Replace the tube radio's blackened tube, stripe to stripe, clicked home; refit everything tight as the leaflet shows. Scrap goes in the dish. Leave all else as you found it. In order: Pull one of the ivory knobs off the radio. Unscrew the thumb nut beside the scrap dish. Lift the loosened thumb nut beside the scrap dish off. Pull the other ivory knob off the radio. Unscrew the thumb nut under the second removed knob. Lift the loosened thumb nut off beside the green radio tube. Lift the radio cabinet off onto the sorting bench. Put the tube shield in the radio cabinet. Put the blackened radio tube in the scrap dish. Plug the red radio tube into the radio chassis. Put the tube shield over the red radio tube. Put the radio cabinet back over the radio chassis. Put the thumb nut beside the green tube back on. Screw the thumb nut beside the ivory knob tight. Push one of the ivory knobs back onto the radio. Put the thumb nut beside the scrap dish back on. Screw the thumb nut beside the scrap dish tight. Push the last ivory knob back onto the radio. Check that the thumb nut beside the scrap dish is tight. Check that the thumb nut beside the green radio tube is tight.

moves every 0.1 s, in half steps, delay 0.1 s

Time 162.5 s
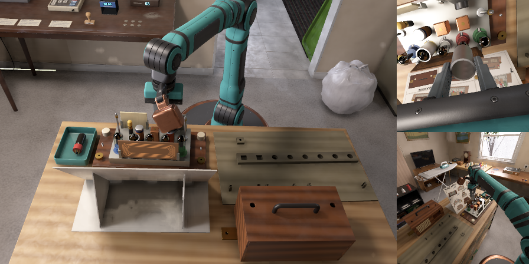C546 R481686440501600500600499499038

R502542503
R502546503
R502546503
R502550503
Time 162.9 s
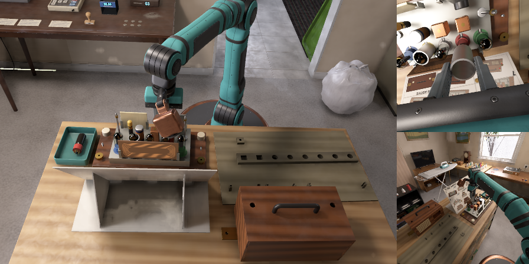C546 R481692440501600500600499499038

R502556503498500501500
R502564503
R502562503
R502558503
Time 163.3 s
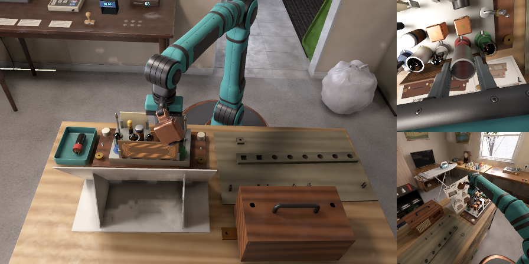C546 R481700440500600500600500499038

R501550502
R501544502
R501542502
R502536503
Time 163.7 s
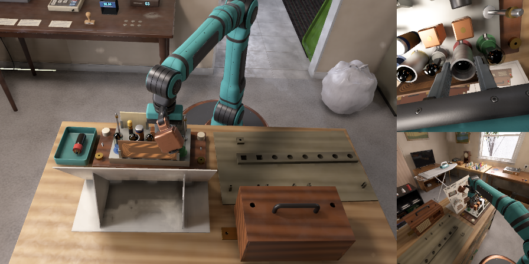C546 R481709440500600500600500499038

R502526503
R502514503
hold
hold
